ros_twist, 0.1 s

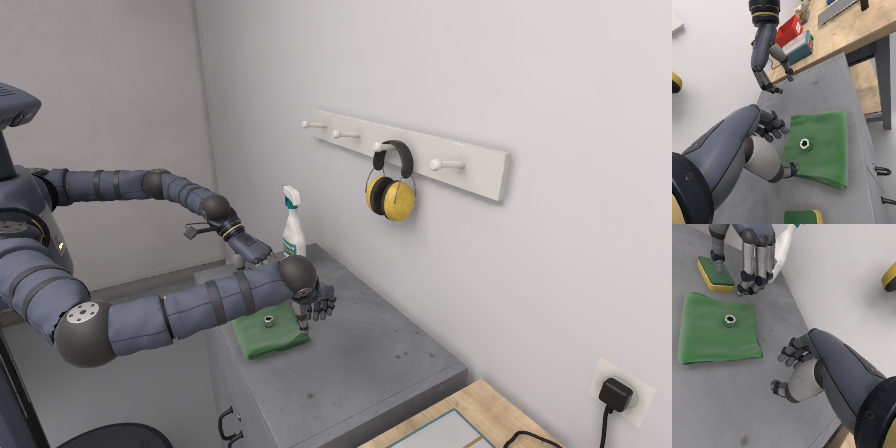R 580 -466 113, 5 5 -100, 66 74 7, 30, tips 15 24 125, 21 69 126, 4 70 126, -13 70 122, -28 71 109. L 528 -284 121, 7 -13 -99, -47 87 -15, 46, tips 15 -16 124, 21 -77 125, 4 -77 125, -13 -78 121, -28 -80 109. Camera 278 -1098 645, 47 79 -39, 86 -51 0

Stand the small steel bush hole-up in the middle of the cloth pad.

right_twist: {linear: {x: 0.000, y: 0.000, z: 0.000}, angular: {x: 0.00, y: 0.00, z: 0.00}}
right_gripper: {position: 0.031}
right_thumb: {thumb_x: 0.000, thumb_y: 0.000, thumb_z: 0.000}
right_index: {index_x: 0.000, index_y: 0.000, index_z: 0.000}
right_middle: {middle_x: 0.000, middle_y: 0.000, middle_z: 0.000}
right_ring: {ring_x: 0.000, ring_y: 0.000, ring_z: 0.000}
right_little: {little_x: 0.000, little_y: 0.000, little_z: 0.000}
left_twist: {linear: {x: -0.047, y: 0.220, z: 0.056}, angular: {x: 0.03, y: 0.05, z: 0.49}}
left_gripper: {position: 0.046}
left_thumb: {thumb_x: 0.000, thumb_y: 0.000, thumb_z: 0.000}
left_index: {index_x: 0.000, index_y: 0.000, index_z: 0.000}
left_middle: {middle_x: 0.000, middle_y: 0.000, middle_z: 0.000}
left_ring: {ring_x: 0.000, ring_y: 0.000, ring_z: 0.000}
left_little: {little_x: 0.000, little_y: 0.000, little_z: 0.000}
